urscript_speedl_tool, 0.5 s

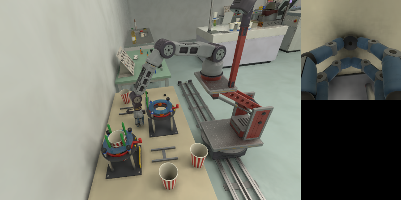R -166 813 872, -1 100 0, 6 0 100, 18, tips 19 -17 146, 18 17 146, -18 5 141, -18 -5 141. Base. Camera 830, -6 56 82, 99 11 0

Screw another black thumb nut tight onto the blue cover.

speedl(in_tool([-0.007, -0.008, -0.126, 0.00, 0.00, -0.29]), a=5)
rq_move(248)
set_thumb([0.000, 0.000, 0.000])
set_index([0.000, 0.000, 0.000])
set_middle([0.000, -0.002, 0.002])
set_ring([0.000, 0.000, 0.000])
set_base([0.000, 0.000, 0.000])
